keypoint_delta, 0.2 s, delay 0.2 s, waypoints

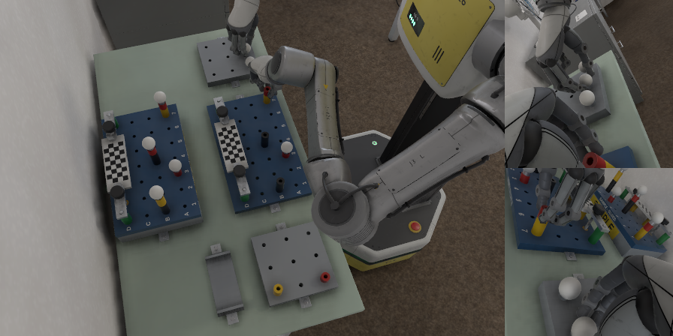R -22 897 868, 0 100 0, -50 0 -87, 24, tips 15 29 135, 26 70 136, 6 69 136, -10 45 65. L 39 877 695, -1 100 0, 51 0 -86, 13, tips 16 -33 134, 26 -62 136, 7 -63 135, -11 -45 64. Base. Camera 946, 0 89 46, 100 0 0

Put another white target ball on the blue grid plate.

R499469498493500487508500514t501506499i500498500m500498499r500500499 L500501500503499497497499503t500501500i500499500m500499500r500500500 B500500500
